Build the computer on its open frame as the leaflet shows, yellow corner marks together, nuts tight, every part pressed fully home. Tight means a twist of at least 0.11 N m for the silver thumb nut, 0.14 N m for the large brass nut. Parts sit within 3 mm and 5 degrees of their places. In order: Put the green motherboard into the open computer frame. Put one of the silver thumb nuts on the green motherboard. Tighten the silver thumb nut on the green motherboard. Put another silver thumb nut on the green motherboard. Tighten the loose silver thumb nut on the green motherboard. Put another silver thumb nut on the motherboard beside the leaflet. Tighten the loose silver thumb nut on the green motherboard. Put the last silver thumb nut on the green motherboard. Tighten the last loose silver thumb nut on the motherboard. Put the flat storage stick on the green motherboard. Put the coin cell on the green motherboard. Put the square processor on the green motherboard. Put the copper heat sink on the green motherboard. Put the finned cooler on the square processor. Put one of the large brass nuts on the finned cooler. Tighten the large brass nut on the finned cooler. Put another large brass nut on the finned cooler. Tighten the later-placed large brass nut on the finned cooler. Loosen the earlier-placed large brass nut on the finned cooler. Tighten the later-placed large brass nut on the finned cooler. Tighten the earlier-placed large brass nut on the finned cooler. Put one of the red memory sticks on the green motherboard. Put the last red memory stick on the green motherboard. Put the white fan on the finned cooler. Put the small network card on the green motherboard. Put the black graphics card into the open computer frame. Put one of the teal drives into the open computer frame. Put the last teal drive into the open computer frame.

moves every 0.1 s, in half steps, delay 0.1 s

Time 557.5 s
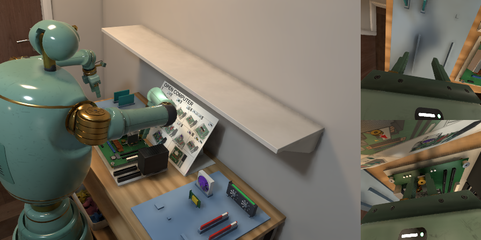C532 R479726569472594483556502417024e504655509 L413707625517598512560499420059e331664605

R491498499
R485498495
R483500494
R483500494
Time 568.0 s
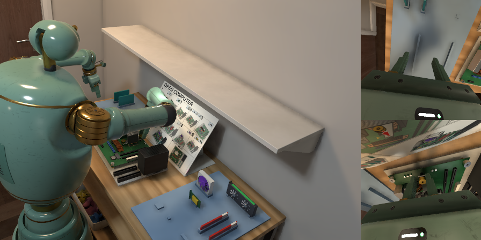C532 R479726569472594483556501417024e504655510 L413707625517598512560499420059e331664605

R483498494
R483500494
R482500492e506492498
R489498489
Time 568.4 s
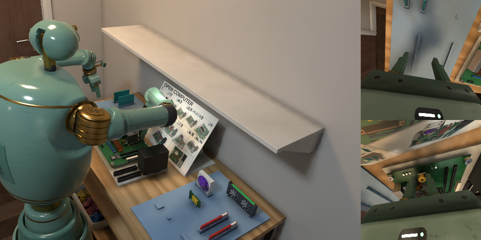C532 R477726568473595483557501418025e504655509 L413707625517598512560499420059e331664605

R498498490
R504498490
R506498489
R509498494
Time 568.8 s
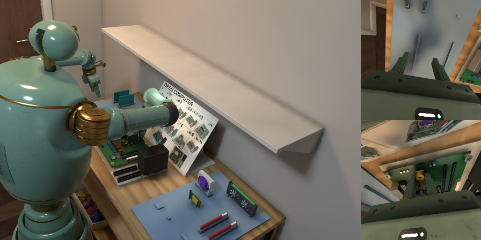C532 R476726566472595483557502418024e506654508 L412707625517598512560499420059e331664605

R511500500
R514500503
R517498504
R519498505
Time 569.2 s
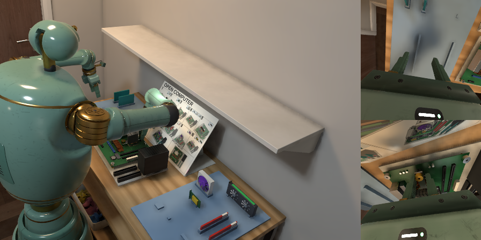C532 R477726566471594483557502418025e506654508 L412707625517598512560499420059e331664605

R517500504
R511500506
R503500507
R497500510
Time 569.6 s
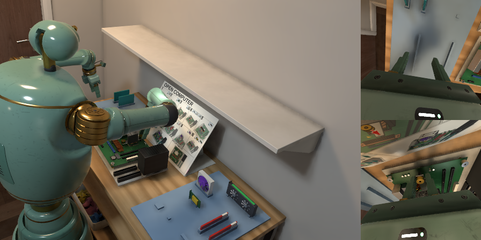C532 R479726568471594483556502417024e505654509 L412707625517598512560499420059e331664605

R493500509
R491500504
R490500497
R487500494
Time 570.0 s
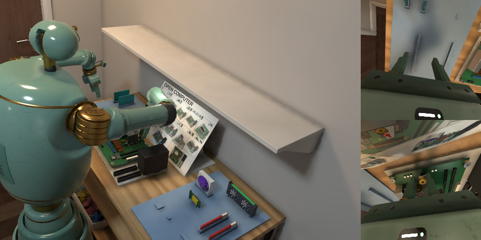C532 R479726569472594483556501417025e504654510 L413707625517598512560499420059e331664605

R482498492
R482498492
R484500491
R490500491
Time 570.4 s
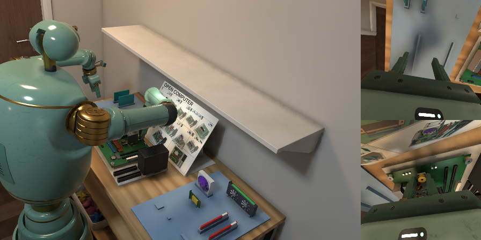C532 R477726568473595483556501417025e504654509 L413707625517598512560499420059e331664605

R498500490
R504498490
R508498488
R509498494
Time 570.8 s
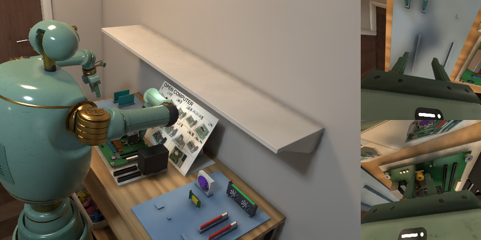C532 R476726566472594483557502418024e506654508 L412707625517598512560499420059e331664605

R511498500
R514498503
R517498504
R519498505
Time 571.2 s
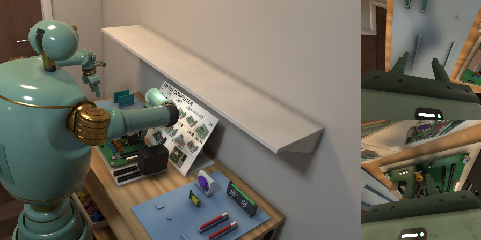C532 R477726566471594483556502417025e506654508 L412707625517598512560499420059e331664605

R519500505
R511500506
R503500507
R497500508
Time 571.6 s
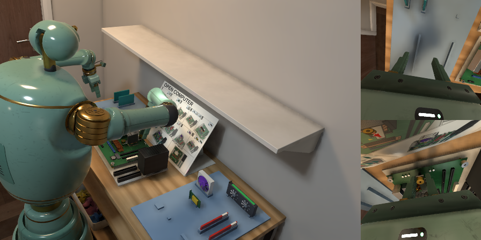C532 R480726568471594483556502417024e505654508 L412707625517598512560499420059e331664605

R493500509
R491498504
R490498497
R485498495
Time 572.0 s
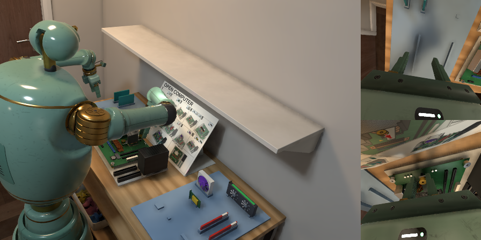C532 R479726569472594483556501417025e504655510 L413707625517598512560499420059e331664605

R482500492
hold
hold
hold
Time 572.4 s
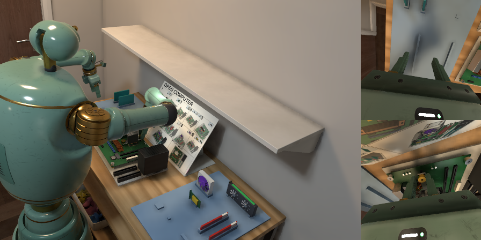C532 R477726568473595483556501417025e504654509 L413707625517598512560499420059e331664605

hold
R490498497
R486500493
R492498490
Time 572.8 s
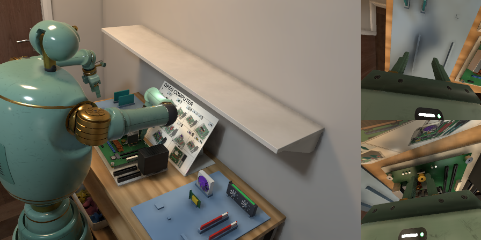C532 R476726568472595483556501417025e504654509 L413707625517598512560499420059e331664605

R498498490
R506498489
R509500490
R507498495
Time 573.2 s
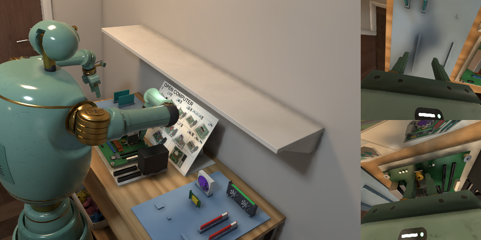C532 R476726566472594483556502417025e506654508 L412707625517598512560499420059e331664605

R510498498
R514498503
R517500506
R519502505
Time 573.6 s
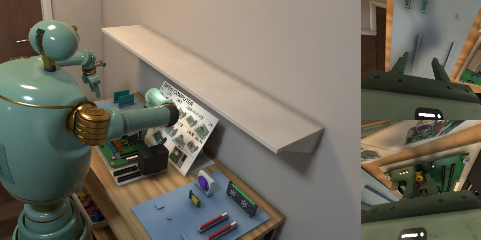C532 R477726566471594483556502417025e506654507 L412707625517598512560499420059e331664605

R515502505
R509502507
R503500507
R496498510
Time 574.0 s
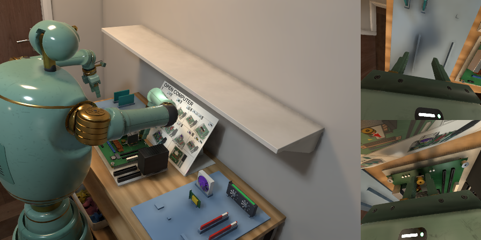C532 R479727568472594483556502417024e505655509 L413707625517598512560499420059e331664605

R491498510
R491500504
R491500499
R485500495
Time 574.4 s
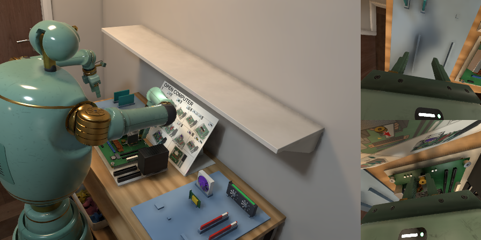C532 R479726569472595483556501417025e504655510 L413707625517598512560500420059e331664605

R482498492
R482498492
R484498491
R488498492
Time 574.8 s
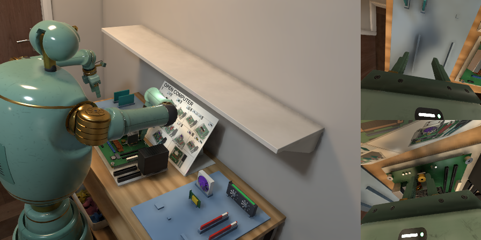C532 R476726568472595483556501417025e504654509 L413707625517598512560499420059e331664605

R496498491
R504498488
R508498488
R509498494
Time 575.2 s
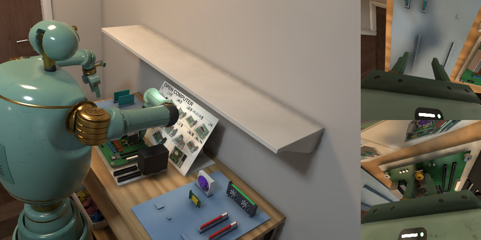C532 R476726566472594483556502417024e506654508 L412707625517598512560499420059e331664605

R509500501
R514500503
R519500505
R522500506
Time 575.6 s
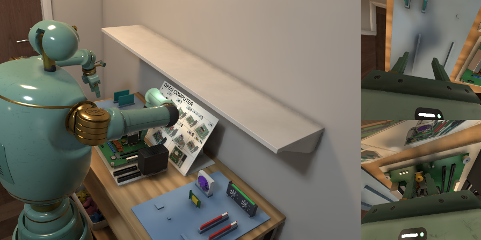C532 R477726566471594483556502417025e506654507 L412707625517598512560499420059e331664605

R519500505
R510500504
R502500506
R496500510
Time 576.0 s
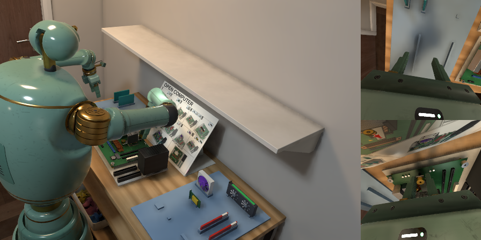C532 R480726568472594483556502417024e505655508 L412707625517598512560499420059e331664605

R492498512
R491498504
R490498497
R485498495
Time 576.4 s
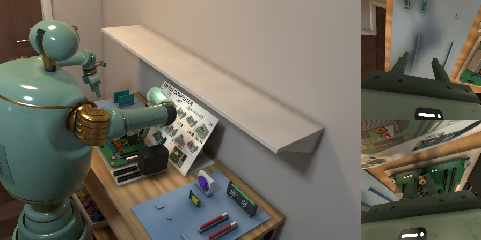C532 R479726569472595483556501417025e504655510 L413707625517598512560499420059e331664605

R481498495
R480498493
R482498492
R491500493
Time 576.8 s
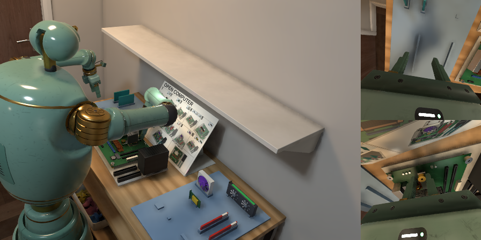C532 R476726568473595483556501417025e504654509 L413707625517598512560499420059e331664605

R496500491
R502498488
R508498488
R509500494
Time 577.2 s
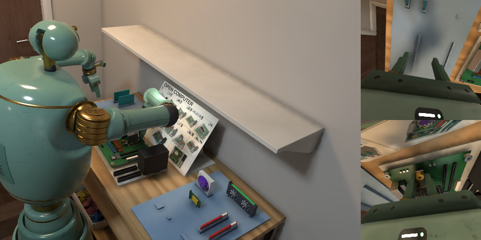C532 R476726566472595483556502418024e506654508 L412707625517598512560499420059e331664605

R509500501
R514498503
R517498506
R518498508
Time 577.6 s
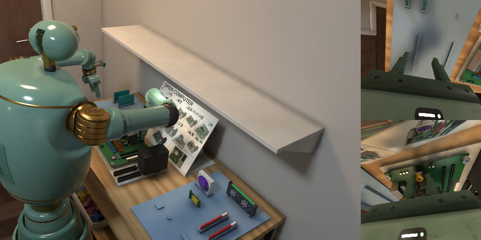C532 R477726566471594483556502417025e506655507 L412707625517598512560499420059e331664605

R517498506
R509498507
R503498507
R495498509
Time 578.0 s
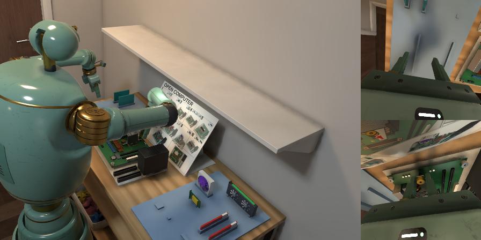C532 R480726568472594483556502417024e505655509 L412707625517598512560499420059e331664605

R490500508
R491500504
R490500497
R485500495
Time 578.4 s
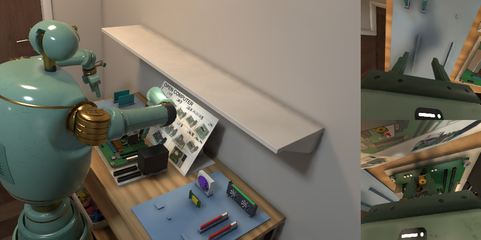C532 R479726569472595483556501417025e504655510 L413707625517598512560500420059e331664605

R482500492
R482500492
R484500491
R490498491
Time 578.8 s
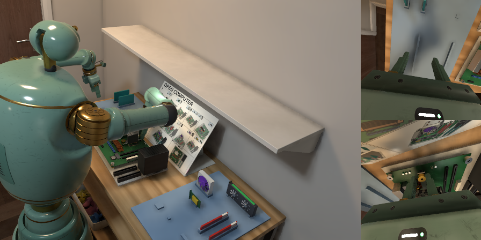C532 R476726568473595483557501418025e504655509 L413707625517598512560499420059e331664605

R496498491
R505500496
R511500500
R510500504
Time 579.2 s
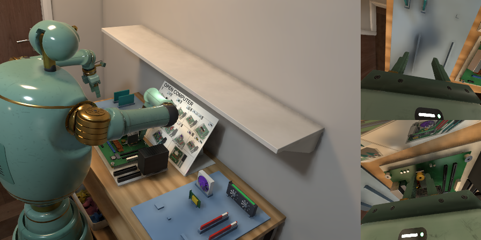C532 R476726567472595483556502417024e505655508 L412707625517598512560499420059e331664605

R509500505
hold
hold
hold
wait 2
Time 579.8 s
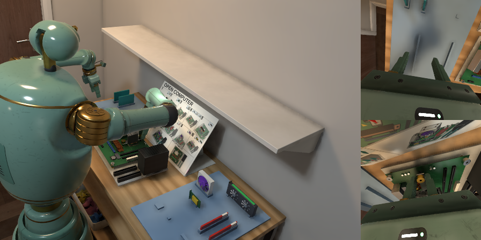C532 R478726567472594483556502417024e505655508 L412707625517598512560499420059e331664605

R495498498
R491498495
R491500493
R493500494
R499500492
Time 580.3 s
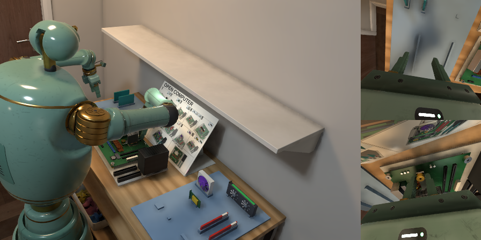C532 R476726567472594483556502417024e505655508 L412707625517598512560499420059e331664605

R503498490
R507498495
R510498498
R513498501
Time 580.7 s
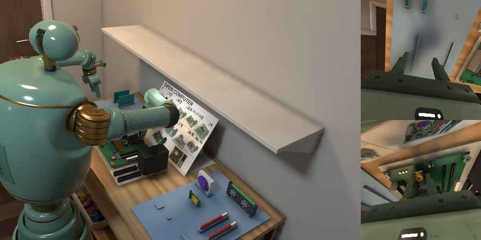C532 R476726566472594483556502417025e506655507 L412707625517598512560499420059e331664605

R517498504
R519500505
R517500504
R511500506
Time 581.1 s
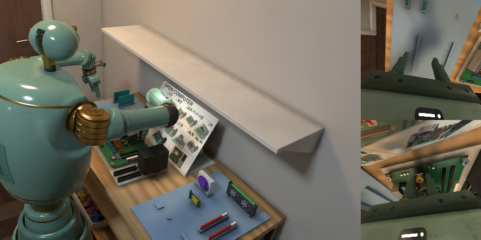C532 R478726567471594483557502418025e506655508 L412707625517598512560499420059e331664605

R504498509
R496498510
R491498510
R491500504
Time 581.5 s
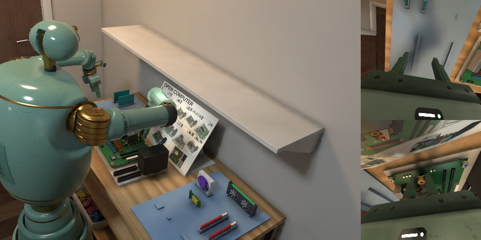C532 R479726569472594483556502417024e504655509 L413707625517598512560499420059e331664605

R490500497
R485500495
R482500492
R482498492
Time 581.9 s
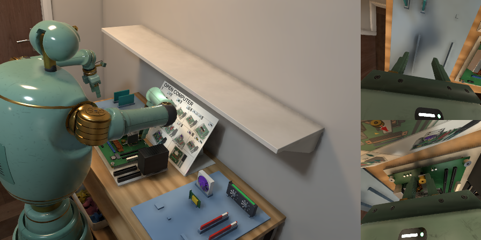C532 R478726569472595483557501418025e504655510 L413707625517598512560499420059e331664605

R483498494
R489498494
R496500491
R504500490
